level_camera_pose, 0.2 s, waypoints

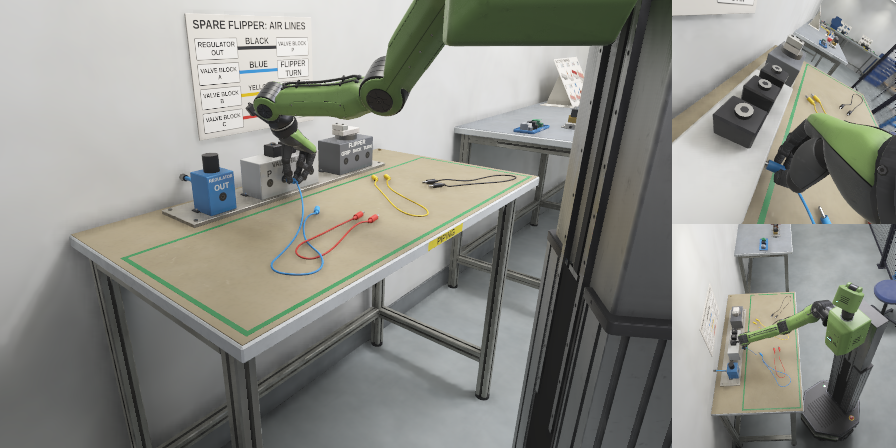R -111 337 1171, -16 99 -1, 73 12 68, 7, tips 14 35 124, 23 58 126, 6 57 125, -10 44 56. Base. Camera 1245, 0 37 93, 100 1 0
R472584543484599499573512568007t500500500i500500500m500500500r500500500 B500500500

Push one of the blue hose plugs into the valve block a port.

R472584543484599499573512568000t502513496i500493498m500494497
